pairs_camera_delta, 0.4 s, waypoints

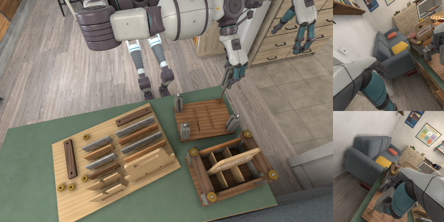R 278 -157 696, 7 52 85, 21 82 -53, 30, tips 22 31 153, 33 82 154, 8 81 155. L 511 -304 684, 8 50 86, -34 -80 49, 119, tips 21 14 152, 30 -130 154, 6 -130 154. Camera 1523, -7 -50 -86

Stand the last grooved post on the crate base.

R: position x=+6 y=+40 z=+68 rotation rx=+0.0 ry=-0.1 rz=+0.0 grip=-15 thumb thumb_x=+3 thumb_y=+33 thumb_z=-12 index index_x=-2 index_y=-16 index_z=-5 middle middle_x=-1 middle_y=-17 middle_z=-7 | L: position x=+0 y=+1 z=+0
